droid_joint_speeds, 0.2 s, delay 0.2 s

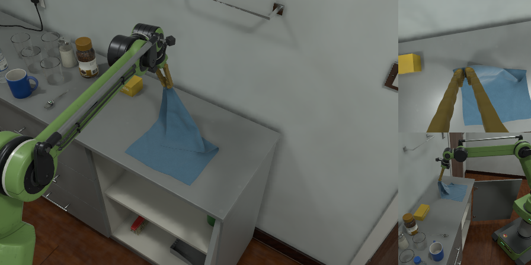R joints 34 32 94 -3 68 8, 804 -532 996, 28 -25 -93, -67 -75 0, 2. Torso joints 25. Camera -288 -367 1893, 67 -18 -72, -22 -97 3

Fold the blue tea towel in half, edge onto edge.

[-0.03, -0.19, 0.33, -0.01, 0.00, 0.03, 0.94, 0.000]
